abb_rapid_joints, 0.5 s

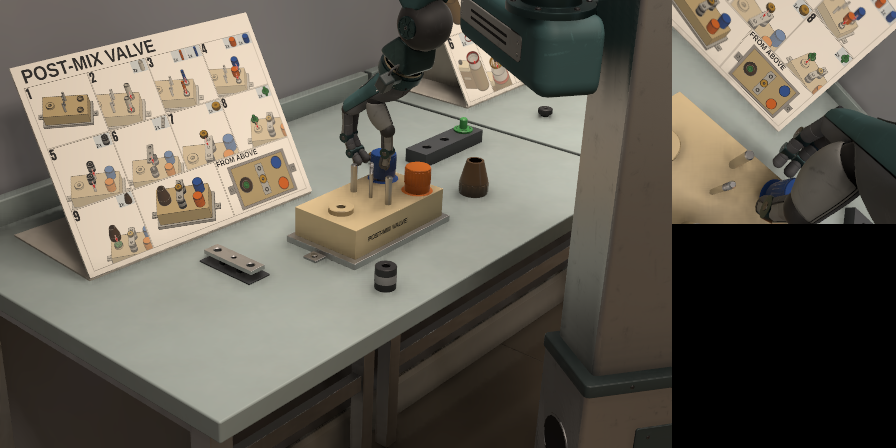R joints -30 63 121 -32 -4, 417 219 96, -10 -11 -99, 83 54 -14, 33, tips 16 22 124, 21 70 125, 4 71 125. Torso joints 928. Base. Camera -1076 645 731, 87 -22 -43, -24 -97 1
MoveAbsJ [-29.7,62.5,120.8,-32.2,-4.1], vmax, fine, tool0;
g_MoveTo 33.1;
Set_thumb [15.7,22.4,124.1];
Set_index [21.4,70.4,125.4];
Set_middle [3.7,70.6,124.9];
Set_torso [928.2];
Set_base [0.0,0.0,0.0];

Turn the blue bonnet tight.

MoveAbsJ [-25.6,62.8,121.8,-33.9,-3.8], vmax, fine, tool0;
g_MoveTo 32.2;
Set_thumb [15.5,23.7,124.2];
Set_index [21.3,70.3,125.4];
Set_middle [3.7,70.0,125.0];
Set_base [0.1,0.0,0.0];
